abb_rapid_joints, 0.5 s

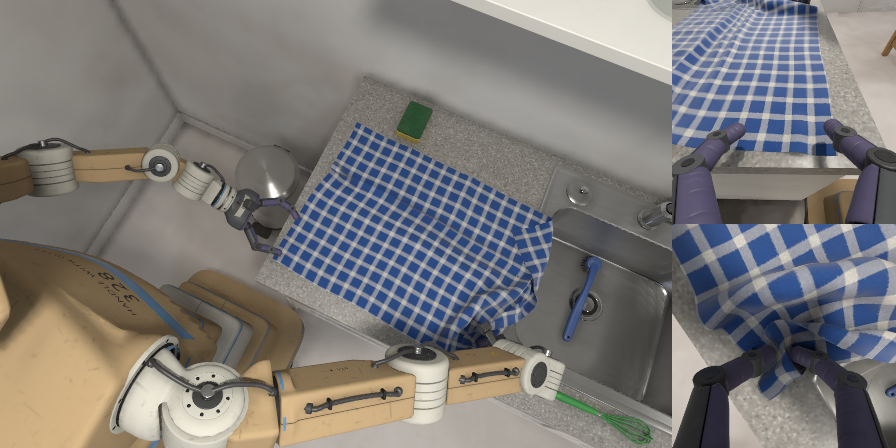R joints 57 56 -129 14 -23 64 127, 308 -670 925, 14 22 -97, 85 -53 0, 13, tips 0 -16 144, 0 14 144. L joints 41 -3 -70 57 -35 -2 117, 351 -172 955, 3 -85 -53, -100 -4 0, 78, tips 0 48 146, 0 -47 146. Torso joints 675. Camera 142 -389 1956, 27 12 -96, 43 -90 1
T_ROB_R: MoveAbsJ [57.5,55.8,-128.8,13.9,-22.6,64.0,126.6], vmax, fine, tool0;
T_ROB_R: g_MoveTo 12.9;
T_ROB_R: Set_thumb [0.0,-15.8,144.0];
T_ROB_R: Set_index [0.0,13.7,144.1];
T_ROB_L: MoveAbsJ [41.4,-2.9,-70.5,57.1,-35.5,-1.5,116.6], vmax, fine, tool0;
T_ROB_L: g_MoveTo 78.1;
T_ROB_L: Set_thumb [0.0,47.8,145.8];
T_ROB_L: Set_index [0.0,-46.8,146.3];
Set_torso [675.0];

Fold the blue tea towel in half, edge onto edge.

T_ROB_R: MoveAbsJ [57.0,55.7,-128.7,13.8,-21.7,64.0,127.3], vmax, fine, tool0;
T_ROB_R: g_MoveTo 37.2;
T_ROB_R: Set_thumb [0.0,-27.9,145.6];
T_ROB_R: Set_index [0.0,27.3,146.6];
T_ROB_L: MoveAbsJ [41.5,-3.1,-70.5,56.9,-35.5,-1.5,116.6], vmax, fine, tool0;
T_ROB_L: g_MoveTo 78.4;
T_ROB_L: Set_thumb [0.0,48.0,145.8];
T_ROB_L: Set_index [0.0,-47.2,146.3];
